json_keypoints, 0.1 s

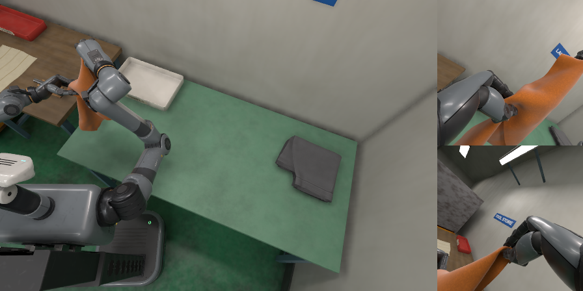R 541 -59 540, 62 45 -64, 52 38 77, 1, tips 17 37 124, 24 53 126, 6 54 125, -13 48 121. L 543 55 350, -11 -97 -23, -99 13 -4, 5, tips 16 -31 124, 24 -53 125, 6 -54 126, -13 -49 121. Base. Camera -95 -455 1162, 44 -7 -90, -1 -100 8
{"right": {"points": [466.8, -113.5, 616.9, 535.6, -63.2, 531.8, 546.4, -55.4, 547.6], "thumb": [16.9, 36.5, 123.6], "index": [24.0, 53.1, 125.6], "middle": [5.6, 54.3, 125.5], "ring": [-12.6, 47.5, 120.8]}, "left": {"points": [556.6, 171.3, 377.4, 530.6, 56.7, 349.9, 555.5, 53.6, 350.9], "thumb": [15.9, -31.4, 123.9], "index": [23.9, -52.5, 125.4], "middle": [5.6, -53.6, 126.0], "ring": [-12.7, -48.8, 121.2]}, "base": [0.0, 0.0, 0.000]}

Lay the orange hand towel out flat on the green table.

{"right": {"points": [463.6, -113.2, 618.4, 534.9, -67.4, 532.8, 545.9, -60.4, 548.0], "thumb": [20.2, 65.9, 110.3], "index": [21.9, 33.4, 116.5], "middle": [5.6, 43.7, 120.1], "ring": [-13.1, 47.9, 120.5]}, "left": {"points": [553.6, 180.5, 398.7, 533.2, 67.8, 361.3, 553.0, 65.5, 362.7], "thumb": [20.8, -64.1, 110.4], "index": [21.9, -33.3, 116.4], "middle": [5.6, -41.7, 119.8], "ring": [-12.1, -47.5, 120.6]}}
